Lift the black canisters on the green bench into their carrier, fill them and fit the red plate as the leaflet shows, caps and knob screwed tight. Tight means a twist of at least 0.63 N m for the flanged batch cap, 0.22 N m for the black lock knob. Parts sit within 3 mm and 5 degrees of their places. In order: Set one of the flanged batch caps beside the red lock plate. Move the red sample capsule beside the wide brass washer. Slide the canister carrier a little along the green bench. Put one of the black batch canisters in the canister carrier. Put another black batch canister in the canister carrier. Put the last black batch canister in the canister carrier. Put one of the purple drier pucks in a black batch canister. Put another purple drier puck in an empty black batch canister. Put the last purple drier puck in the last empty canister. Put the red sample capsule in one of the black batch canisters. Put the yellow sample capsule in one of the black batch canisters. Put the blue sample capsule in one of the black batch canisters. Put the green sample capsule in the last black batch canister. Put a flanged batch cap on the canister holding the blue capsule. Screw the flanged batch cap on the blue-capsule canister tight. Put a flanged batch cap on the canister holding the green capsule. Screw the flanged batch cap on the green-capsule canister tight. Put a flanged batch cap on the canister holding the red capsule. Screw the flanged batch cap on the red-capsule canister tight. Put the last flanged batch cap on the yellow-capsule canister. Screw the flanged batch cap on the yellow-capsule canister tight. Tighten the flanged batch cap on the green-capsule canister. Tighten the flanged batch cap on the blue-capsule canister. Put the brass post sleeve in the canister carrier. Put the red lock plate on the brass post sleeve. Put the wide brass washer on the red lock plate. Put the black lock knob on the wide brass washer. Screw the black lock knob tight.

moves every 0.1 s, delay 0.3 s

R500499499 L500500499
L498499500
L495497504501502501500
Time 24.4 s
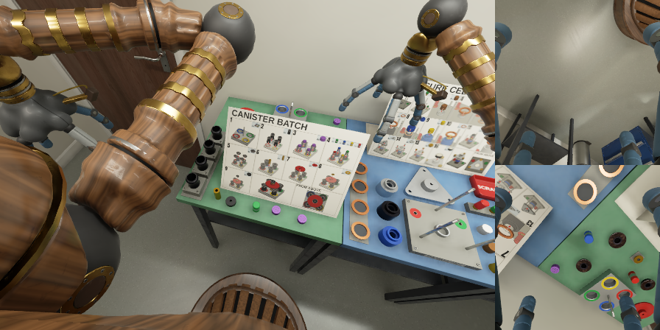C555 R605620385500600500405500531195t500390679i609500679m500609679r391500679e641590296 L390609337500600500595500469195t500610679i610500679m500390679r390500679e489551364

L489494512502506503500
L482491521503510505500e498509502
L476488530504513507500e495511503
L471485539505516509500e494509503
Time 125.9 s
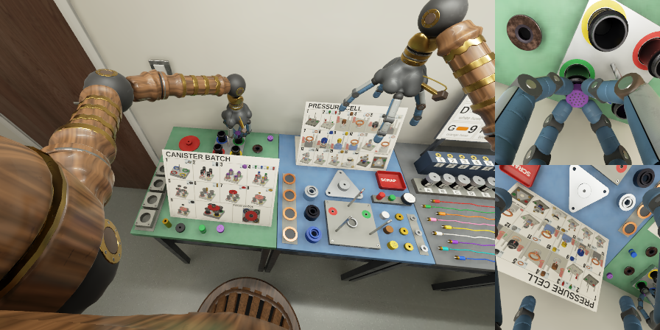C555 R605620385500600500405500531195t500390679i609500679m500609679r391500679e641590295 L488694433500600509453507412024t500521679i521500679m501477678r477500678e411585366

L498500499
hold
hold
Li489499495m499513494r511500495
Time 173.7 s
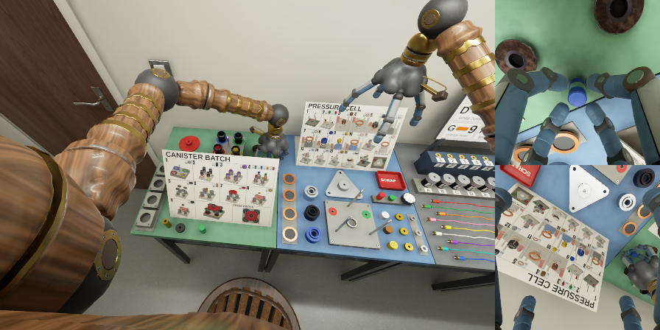C555 R605620385500600500405500531195t500390679i609500679m500609679r391500679e641591295 L526707401499600500482500598040t500530679i529500678m500470678r471500679e439588370

Lt500489500i489500500m500512500r511500500
Lt500497499i496500498m500505498r505500498
Lt500495496i491500495m500509495r509500495
Lt500491493i486500491m500514491r514500491
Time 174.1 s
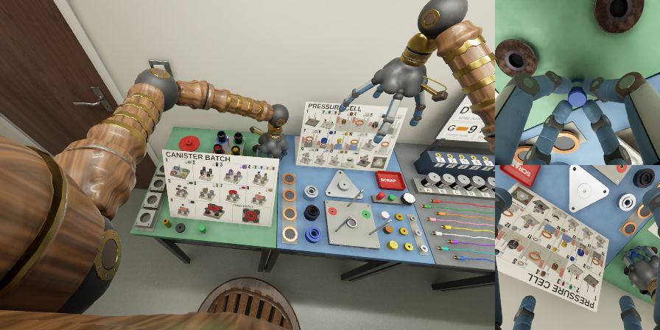C555 R605620385500600500405500531195t500390679i609500679m500609679r391500679e641591295 L526707401500600500482500598022t500520680i521500679m500478680r479500680e439588370

hold
Li487500493
Lt500492496r512499493
hold
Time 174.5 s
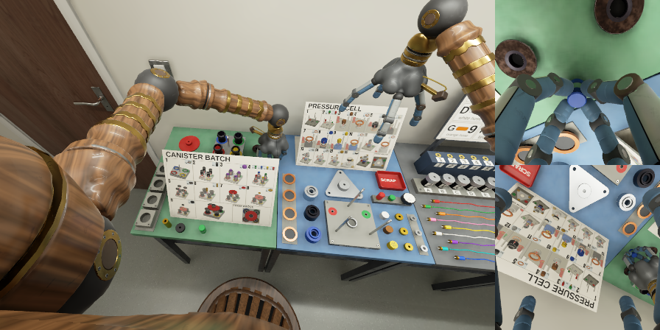C555 R605620385500600500405500531195t500390679i609500679m500609679r391500679e641591295 L526707401500600500482500598020t500519678i520500678m500480678r481501678e439588370

hold
L499489500e501493501
L496477501e498486503
L489467506e490480503
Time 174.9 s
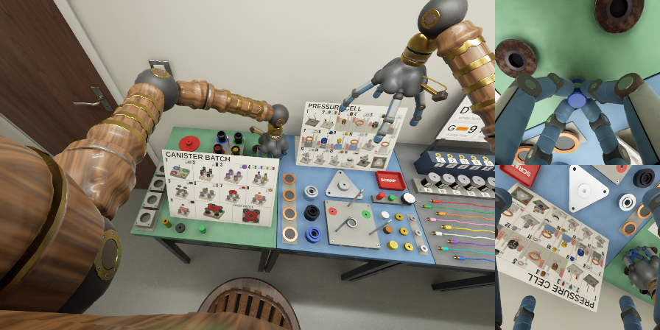C555 R605620385500600500405500531195t500390679i609500679m500609679r391500679e641591295 L526707401500600500482500598020t500519678i520500678m500480678r481501678e439588370

L480462509499500500500
L472463515
L466469519
L462474521e475485497
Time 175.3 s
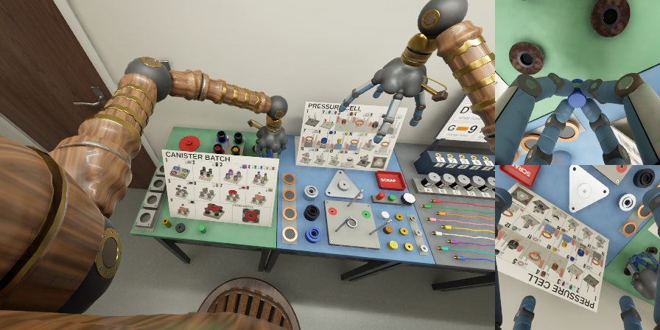C555 R605620384500600500405500531195t500390679i609500679m500609679r391500679e640591295 L522694404500600501482499598020t500519678i520500678m500480678r481501678e432578372

L461477522e476486496
L460481523e477491495
L459485523e479494495
L458488523e481497495
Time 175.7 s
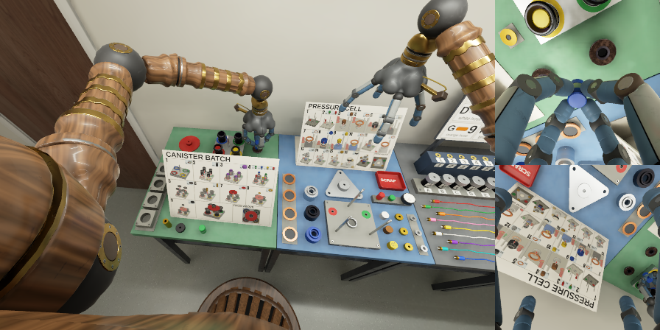C555 R605621385500600500405500531195t500390679i609500679m500609679r391500679e641591295 L506682413500600500482500598020t500519678i520500678m500480678r481501678e420571370

L458490523e483499495
L457494524e485501495
L458499523e487506495
L460506522e491510496
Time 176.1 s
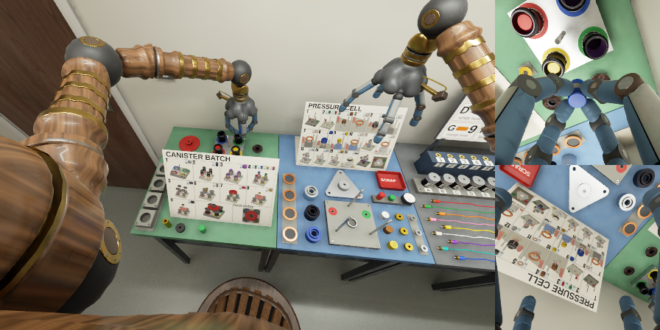C555 R605620385500600500405500531195t500390679i609500679m500609679r391500679e641591295 L488676424500600500482500598020t500519678i520500678m500480678r481501678e408567367

L464513520e495513497
L475518514i488501494m502512493r512498494e501516499
L487520507e506517501
L495513502
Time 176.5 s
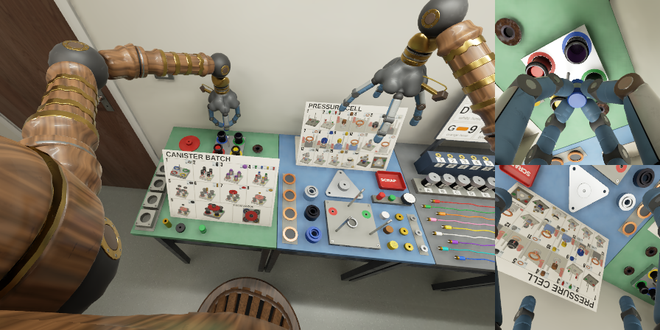C555 R605620385500600500405500531195t500390679i609500679m500609679r391500679e641591295 L470679435500600499482501598020t500519678i520500678m500480678r481501678e402570365

hold
L501498498
hold
hold
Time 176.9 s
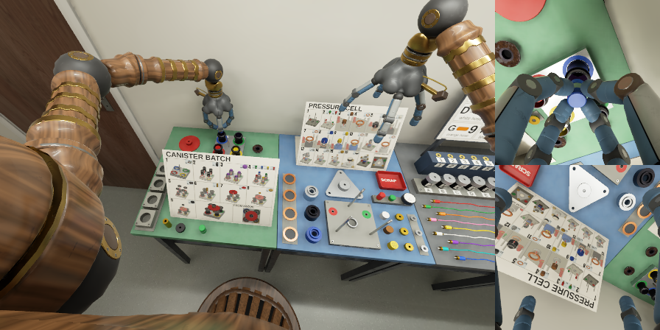C555 R605620384500600500405500531195t500390679i609500679m500609679r391500679e641591295 L466685437500600499482501598020t500519678i520500678m500480678r481500678e402574364

hold
L501499499
L502499499
hold
L501498498
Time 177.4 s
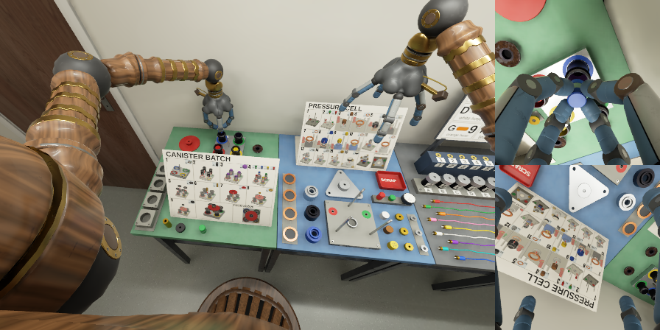C555 R605620385500600500405500531195t500390679i609500679m500609679r391500679e641591295 L467685437500600500482500598020t500519678i520500678m500480678r481500678e402574364

L500498498
hold
L500504499
L500513498
L500518498i487500493m500513494r512500494
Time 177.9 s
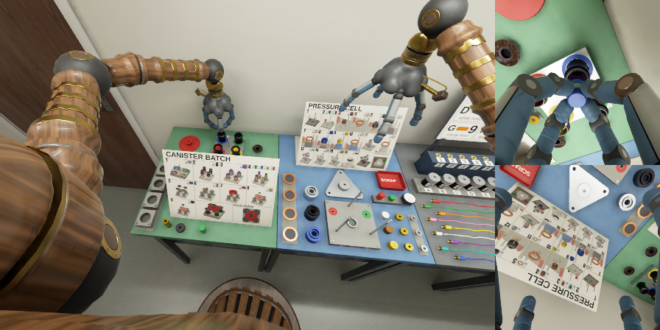C555 R605620385500600500405500531195t500390679i609500679m500609679r391500679e641591295 L467685437500600500482500598020t500519678i520500678m500480678r481500678e402574364

L500517499
L500512499
hold
hold
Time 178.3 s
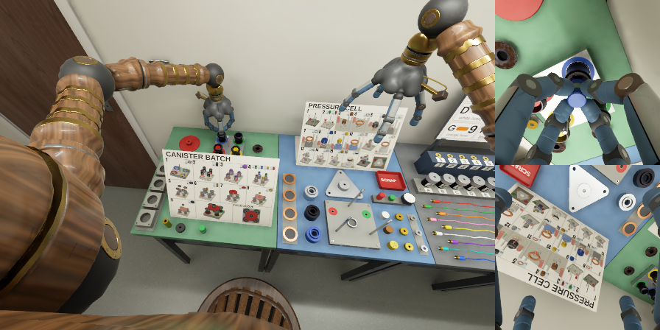C555 R605620385500600500405500531195t500390679i609500679m500609679r391500679e641591295 L467691437500600499482500598020t500519678i520500678m500480678r481501678e404579364

L500498498
hold
hold
Lt500494497i490501495m501510495r509499495
